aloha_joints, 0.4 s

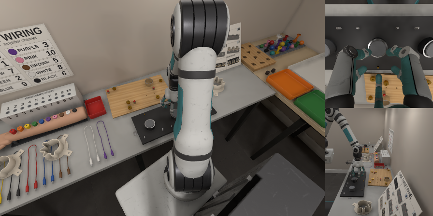R joints 35 23 124 -1 33 -58, 408 -243 84, -1 0 -100, 91 41 -1, 68, tips 0 -42 147, 40 -13 147, 25 34 147, -25 34 147, -39 -13 146. Torso joints 679. Base. Head -37 54. Camera -1 142 816, 48 -36 -80, -60 -80 0
[0.605, 0.408, 2.161, -0.016, 0.583, -1.015, 0.43, 0.000, -0.042, 0.147, 0.040, -0.013, 0.147, 0.025, 0.034, 0.147, -0.025, 0.034, 0.147, -0.039, -0.013, 0.146, 0.679, 0.000, 0.000, 0.000, -0.643, 0.935]

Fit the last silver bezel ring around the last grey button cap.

[0.511, 0.569, 1.859, -0.004, 0.720, -0.931, 0.43, 0.000, -0.042, 0.147, 0.040, -0.013, 0.147, 0.025, 0.034, 0.147, -0.025, 0.034, 0.147, -0.039, -0.013, 0.146, 0.679, 0.000, 0.000, 0.000, -0.640, 0.933]
